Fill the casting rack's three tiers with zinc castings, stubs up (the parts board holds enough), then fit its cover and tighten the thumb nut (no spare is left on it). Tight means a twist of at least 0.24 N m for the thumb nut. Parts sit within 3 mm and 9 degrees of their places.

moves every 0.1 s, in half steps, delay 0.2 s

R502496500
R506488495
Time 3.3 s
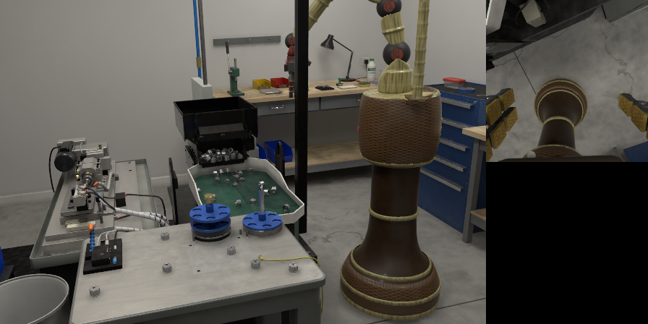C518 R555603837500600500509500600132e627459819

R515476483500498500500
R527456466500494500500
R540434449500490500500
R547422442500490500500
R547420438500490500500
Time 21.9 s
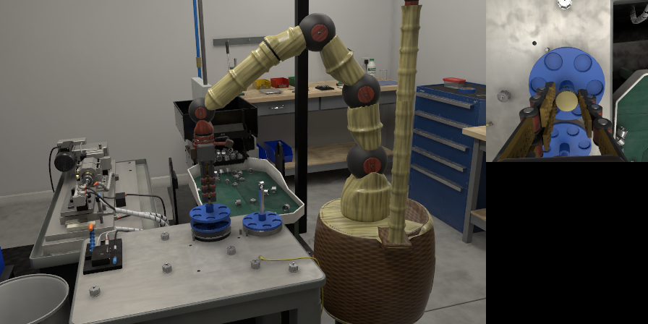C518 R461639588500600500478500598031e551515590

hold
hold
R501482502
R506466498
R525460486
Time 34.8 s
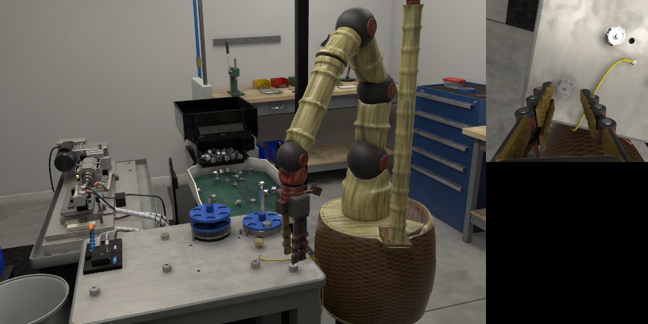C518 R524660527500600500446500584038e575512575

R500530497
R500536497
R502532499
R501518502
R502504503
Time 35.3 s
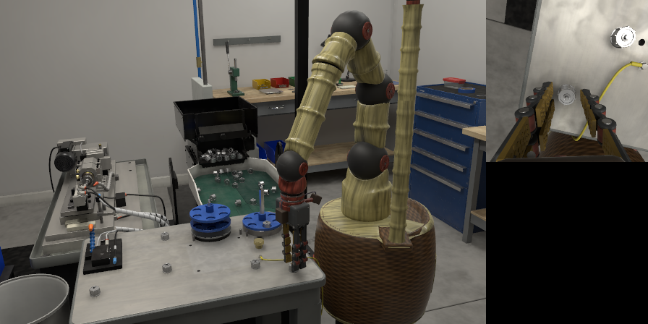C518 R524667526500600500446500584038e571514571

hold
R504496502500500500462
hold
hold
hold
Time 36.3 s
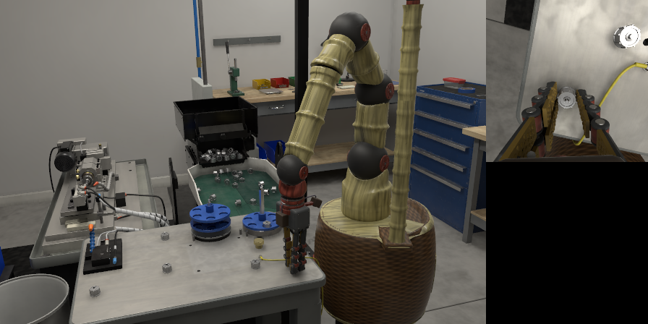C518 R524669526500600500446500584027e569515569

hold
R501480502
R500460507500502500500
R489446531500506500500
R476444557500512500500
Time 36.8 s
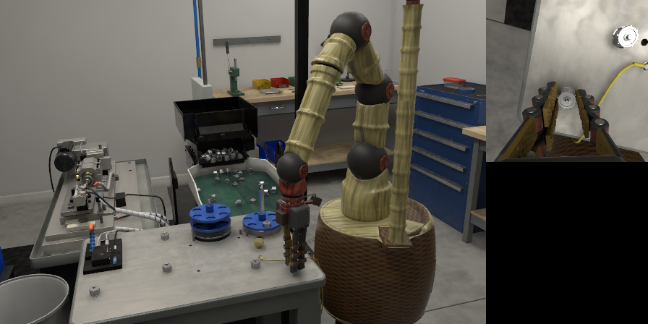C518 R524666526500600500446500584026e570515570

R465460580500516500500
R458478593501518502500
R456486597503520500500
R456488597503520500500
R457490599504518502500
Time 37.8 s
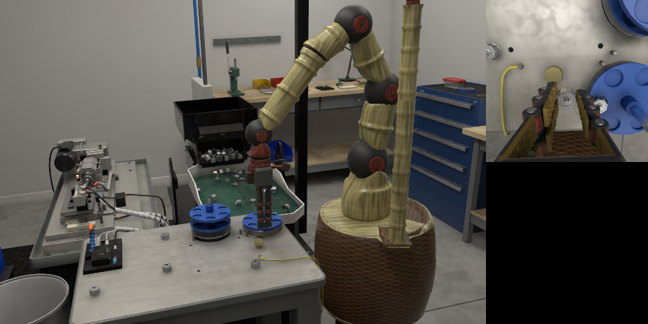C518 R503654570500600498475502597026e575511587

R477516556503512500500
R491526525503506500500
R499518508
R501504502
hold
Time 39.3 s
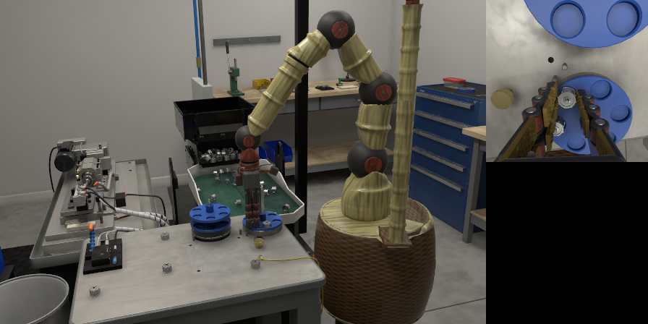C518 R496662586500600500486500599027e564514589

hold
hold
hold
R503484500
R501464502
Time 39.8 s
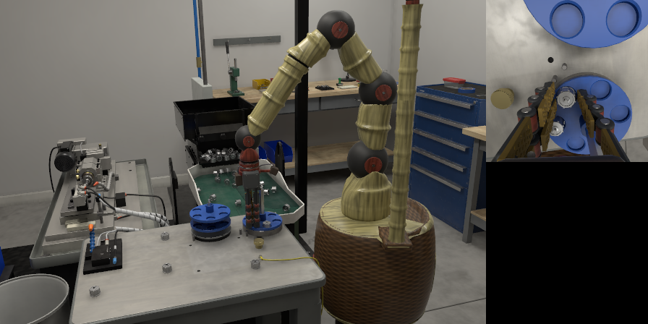C518 R495662586500600500485500599034e564514589

R496432501498502501500
R487410500500506500500
R467406500500512500500
R446418499500518500503
R422438497500526500500
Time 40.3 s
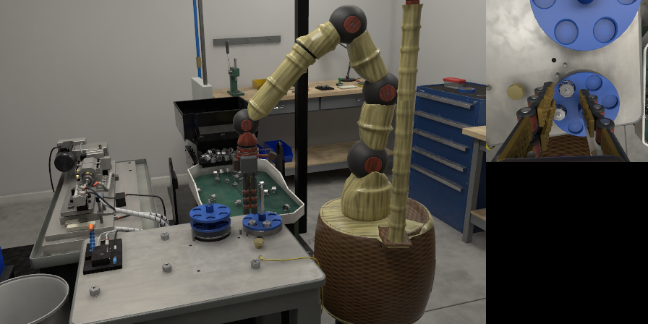C518 R493647585499600500489500599035e573510590

R408456495500532500500
R401476496499534498500
R401490496500536500500
R401500496501536502500
R401502496500536503500
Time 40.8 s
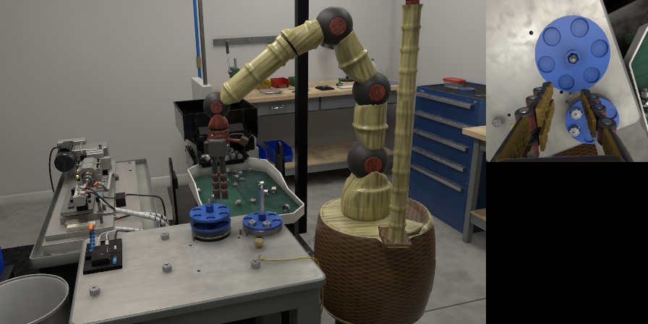C518 R470635584500600500516500599038e562511589

R400504494500536503500
R401506496500536503500
R404514496500534503500
R408524495500532503500
R421542495498528501500
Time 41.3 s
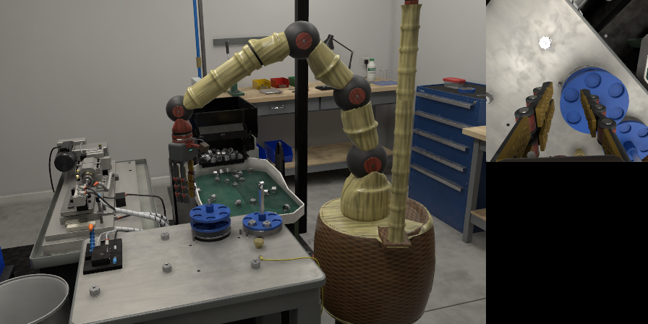C518 R442636582500600500548500588038e539520588

R435556497500522503500
R456570499500516503500
R476574498500510503500
R490562500
R498542501
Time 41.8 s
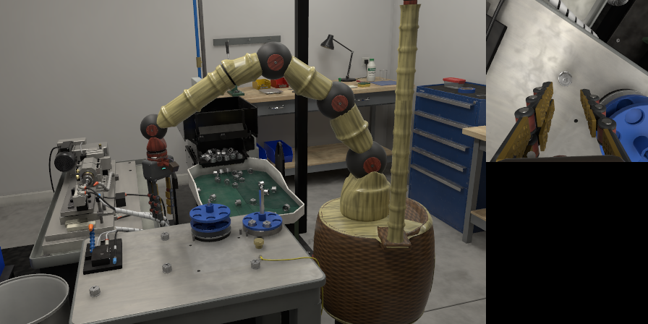C518 R424652580501600500566499575038e519534586

R504520502
hold
hold
hold
R502514503
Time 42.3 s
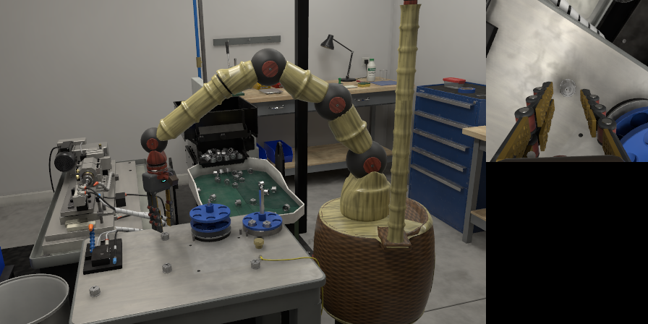C518 R423660580500600500566500575038e515538586

R502530506
R504538505
R502532503
R504518502
hold
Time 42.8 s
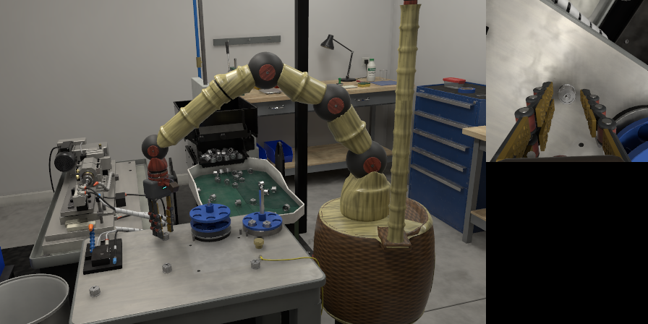C518 R423667581500600500566500575038e513541586

hold
R501496502500500500462
hold
hold
hold
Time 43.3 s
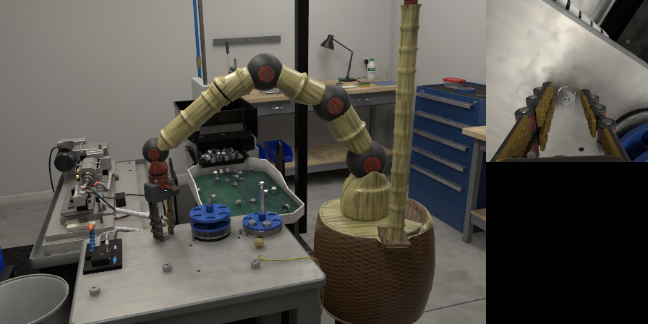C518 R423668581500600500566500575038e512542586

hold
hold
hold
hold
hold
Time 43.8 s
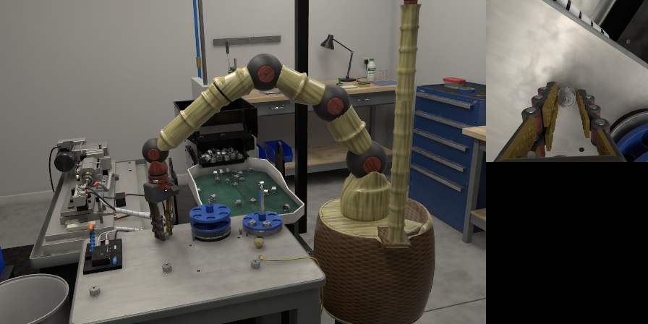C518 R423668581500600500566500575027e512542586

hold
hold
hold
R503478500
R504456502
R508424504
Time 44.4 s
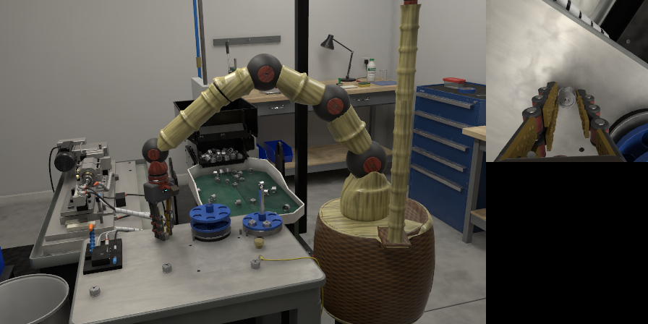C518 R423668581500600500566500575026e512542586

R516404505500502500500
R532396508
R548404513500504500500
R568420516500506500500
R586438520500506497500
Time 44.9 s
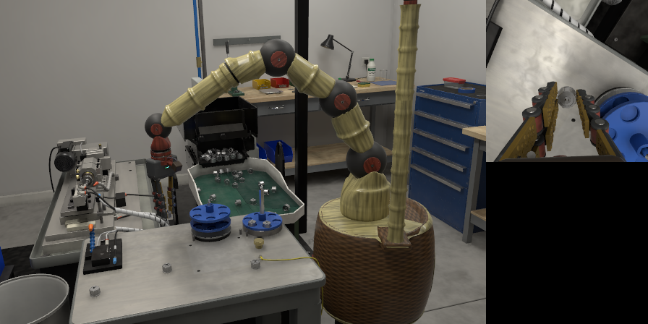C518 R428646582499600500567501574026e522532587

R597456524500506497500
R602470525500508497500
R605484525500508497500
R606494527500508497500
R606502527499508498500
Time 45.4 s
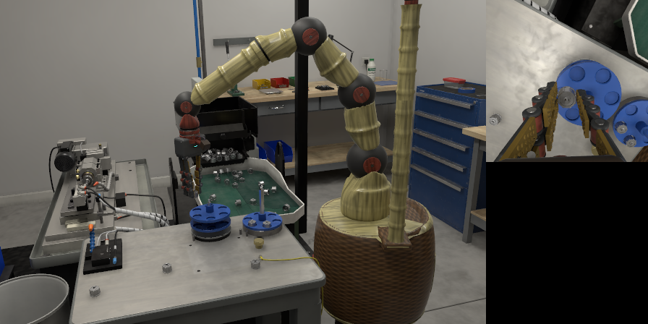C518 R452634588499600500572501570026e544517590

R605508525499508498500
R601520523500506497500
R590528522500506497500
R577542519500506497500
R566554517502504499500
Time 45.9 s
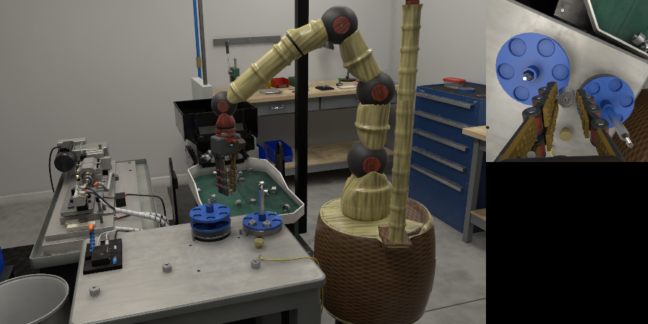C518 R479637594499600500576501565026e567511591

R548564513502502499500
R529566508500502500500
R515558503
R506542501
R503520500
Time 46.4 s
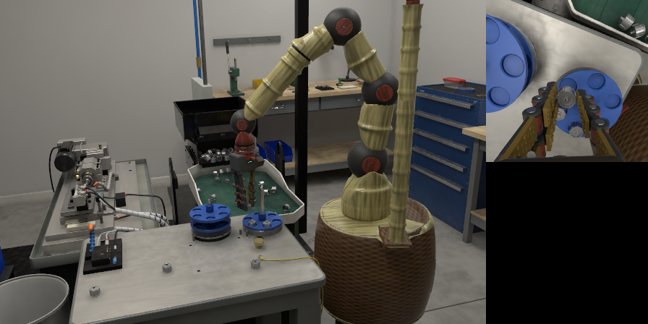C518 R492654598500600500578500562026e569512592

hold
hold
hold
R501506504
R500516507
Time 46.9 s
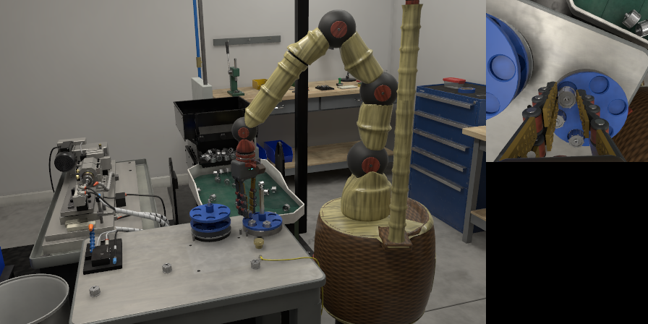C518 R492658597499600500578500562026e565513592

R502518506
R502514503500500500510
R503508500500500500509
hold
hold
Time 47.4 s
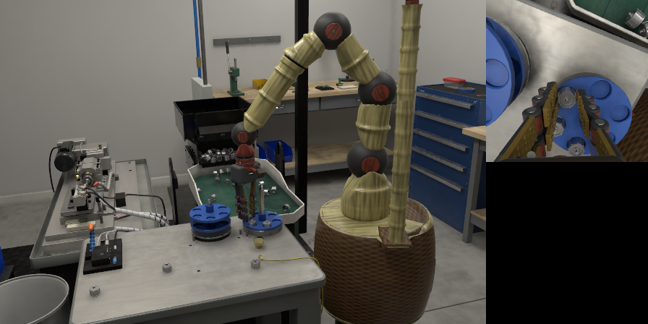C518 R492662598500600500578500562026e562515593

hold
hold
hold
hold
hold
hold
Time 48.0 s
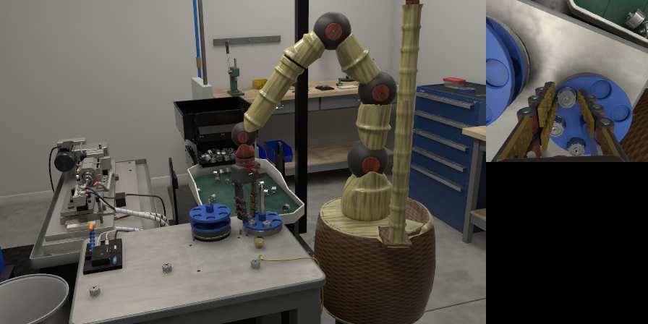C518 R492662598500600500578500562034e562515593

hold
hold
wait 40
R502484503
R502462503
R503430500
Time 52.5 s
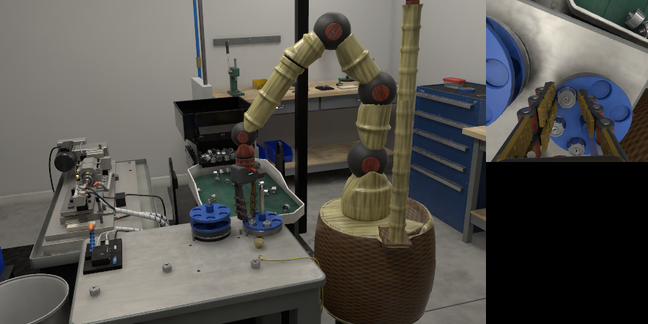C518 R492662598500600500578500562034e562515593

R504408499
R504396495500502500500
R502398486500504500503
R503418458499510498500
R504442426499516498500
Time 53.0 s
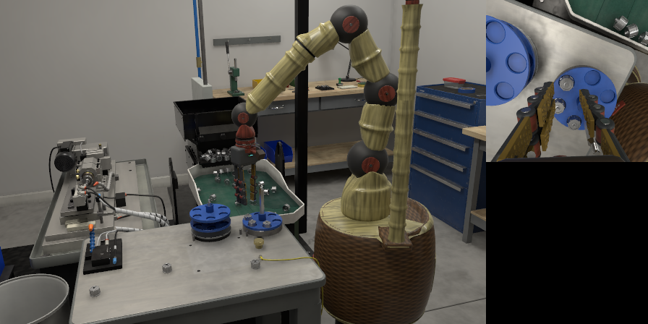C518 R493643598499600500579501562035e576510592

R506472407500522497500
R509496400499524498500
R509514397499524498500
R510522399497522500500
R509526400498522501500
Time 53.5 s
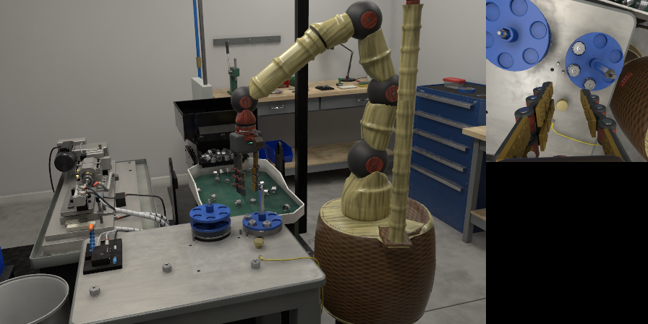C518 R494631578500600501587500549038e583508589

R510528401498524501500
R510528401497524500500
R508530403496522501500
R509538410496520501500
R507548421497518500500
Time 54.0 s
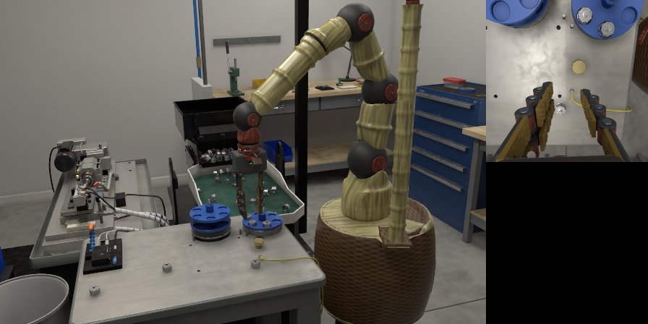C518 R496639550500600502596500528038e575510584

R504562446497514500500
R504572472
R504562492
R504542499
R504520502498502501500
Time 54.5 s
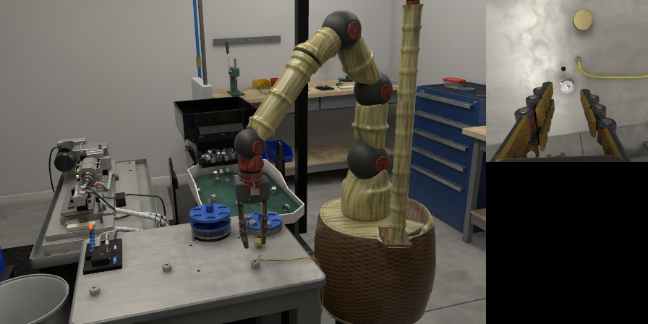C518 R497654532500600501599499515038e564515573

R503506500
R503498500498500501500
hold
hold
R501514502
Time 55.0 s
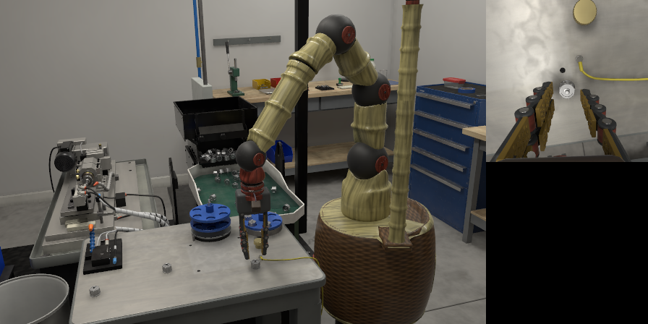C518 R498660532500600500599500514038e561516571

R501530502
R501538502
R503532500
R504518502
hold
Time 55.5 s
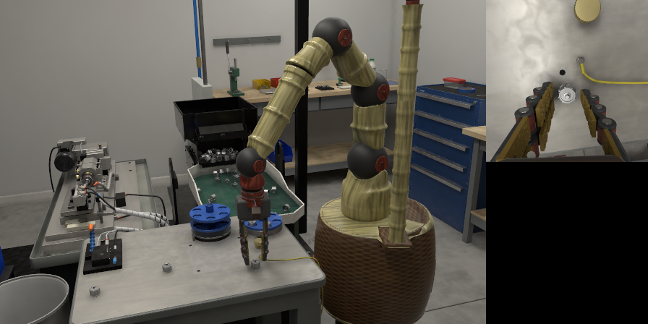C518 R497666532500600500599500515038e557519569

hold
R501496502500500500462
hold
hold
hold
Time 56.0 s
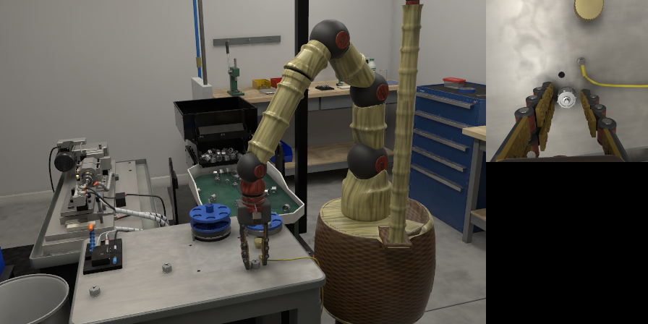C518 R498668532500600500599500515038e556520568

hold
hold
hold
hold
hold
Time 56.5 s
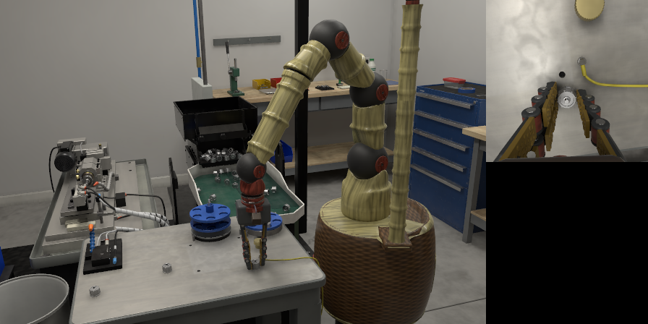C518 R497669532500600500599500515027e556520568

hold
hold
hold
R502478503
R504460512500502500500
R505442539500508500500
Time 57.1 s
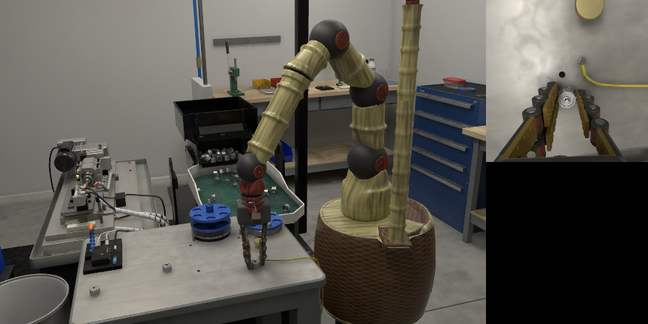C518 R497669532500600500599500515026e556520568

R507434568500514500500
R508430585500516500500
R507432591502518499500
R506434589502518499500
R506436589503518500500
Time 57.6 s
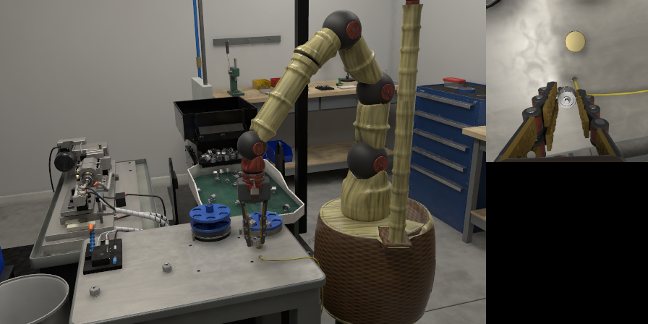C518 R498654545499600499600501506026e568513579

R507436591503518500500
R508436592503518498500
R507434591503518498500
R507436591504518499500
R508440592503518500500
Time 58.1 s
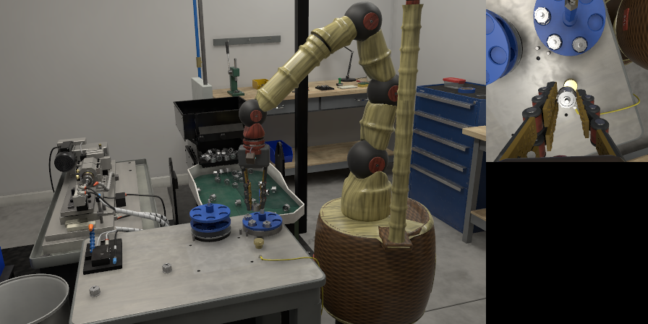C518 R499637569499600498599500489026e584509589

R508446592502518499500
R506460594503518498500
R505480592504518499500
R505514579503516500500
R505546559503512500500
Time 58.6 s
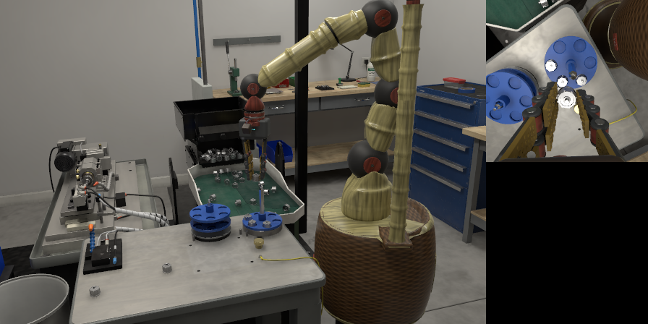C518 R501623594500600499596500472026e595507590

R504566535
R502574516503502500500
R504576505
R503574500
R503572500
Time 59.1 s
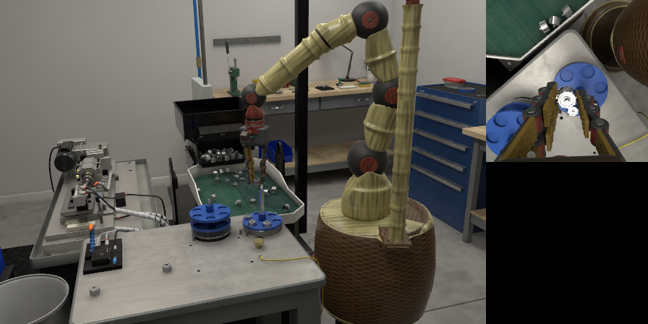C518 R501635607500600500593500463026e587508591

R503570500
R503560500
R503544500
R503522500
hold
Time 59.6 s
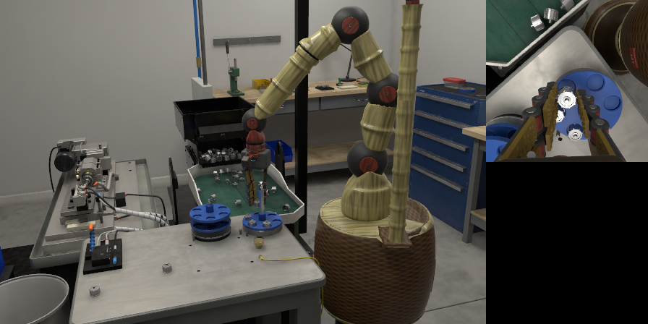C518 R501655607500600500593500463026e574512594

R503498500
hold
hold
R501506502
R502514503
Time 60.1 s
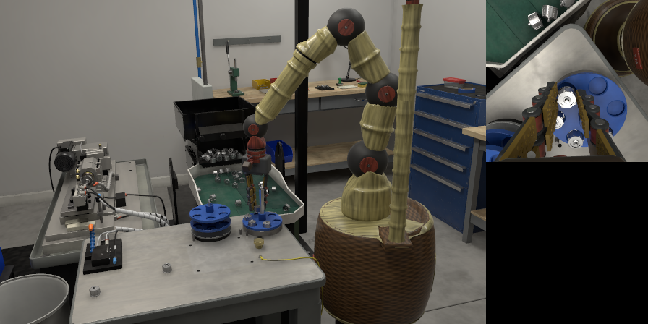C518 R501658607499600500593501463026e572512594

R502518503
R504516502500500500510
R503510500500500500509
hold
hold
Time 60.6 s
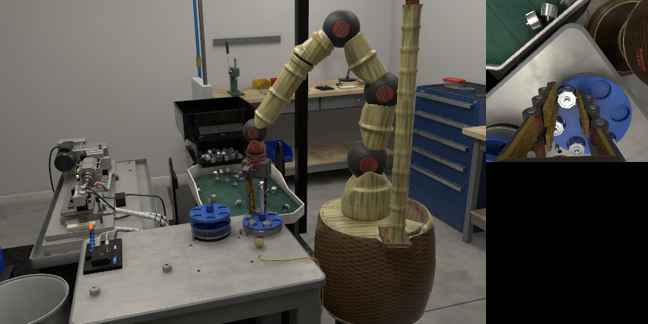C518 R501662607500600500593500463026e569514595

hold
hold
hold
hold
R503484500
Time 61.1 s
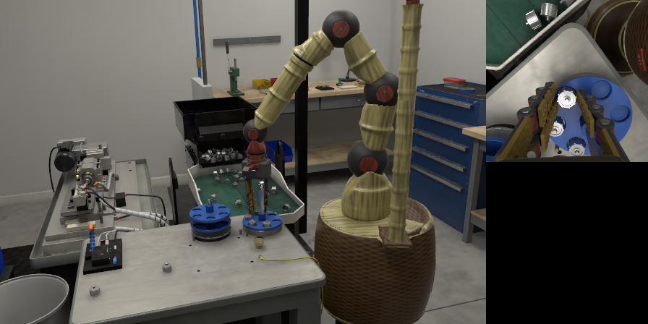C518 R501662607500600500593500463034e568514595

R502468506500502500500
R500454530500510500500
R500454556500520500500
R497472581500528500500
R496494596500532500503
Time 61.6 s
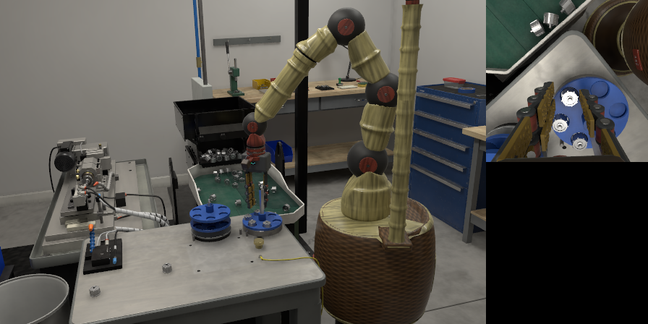C518 R501655611500600500591500459035e573512595

R495506605500534500500
R495508605502536499500
R497508604502536499500
R498508602503536500500
R498508602503536500500
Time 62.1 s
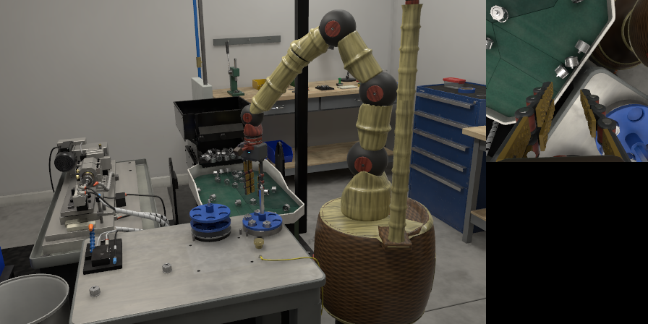C518 R499655637500600499574499433038e568513602

R495508602503536500500
R495508602504536499500
R496508599503536498500
R496514594503532500500
R498520582503528500500
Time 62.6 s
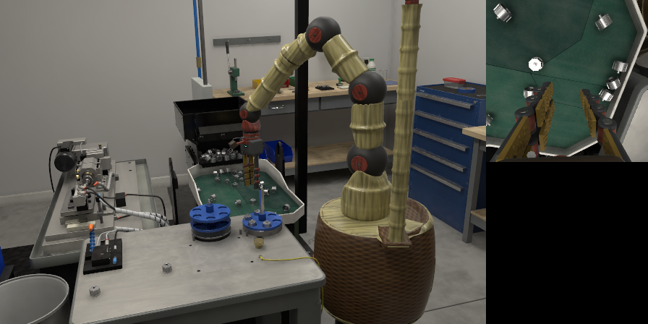C518 R498658665500600499547499412038e559518616

R501526550503518500500
R501528517503508500500
R503518500
hold
R502496499
